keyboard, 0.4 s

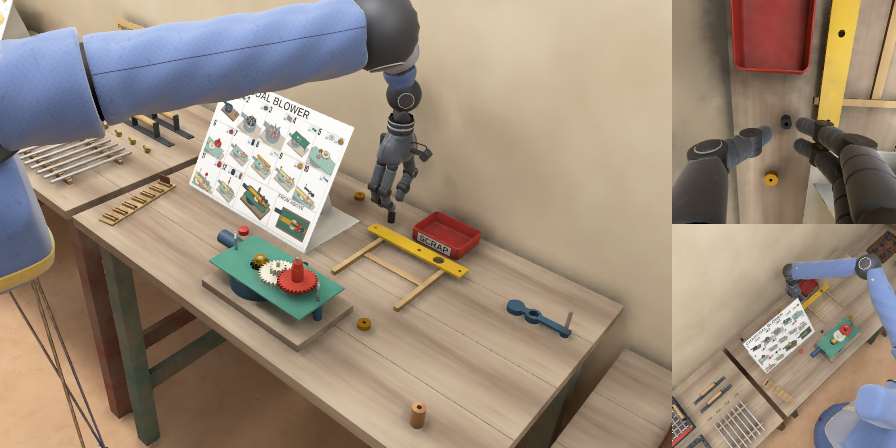R 168 824 1339, 0 100 0, -68 0 -74, 27, tips 0 -26 176, 15 24 178, -15 24 178. Base. Camera 889, 2 56 83, 100 -4 0

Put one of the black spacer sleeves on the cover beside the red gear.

> d1 f17 s2 k2 j2 x6 thumb 0 4 -1 index 0 -3 0 middle 0 -3 0
